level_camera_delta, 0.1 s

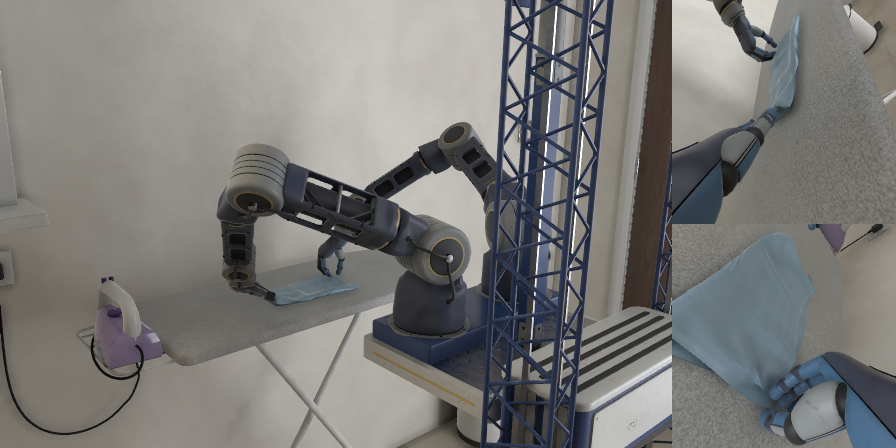R -10 602 1760, 13 97 20, -96 18 -23, 12, tips 13 27 104, 17 51 105, 3 52 105, -10 53 102. L -221 596 1448, -25 96 16, -23 10 -97, 25, tips 47 -87 62, 22 -120 82, 4 -129 85, -15 -121 82. Camera 1498, 0 25 97, 100 0 0

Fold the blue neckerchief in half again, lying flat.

R500497500500500500501t500500500i500501500m500500500r500500500 L500500500500500500499t500500500i500500500m500500500r500500500
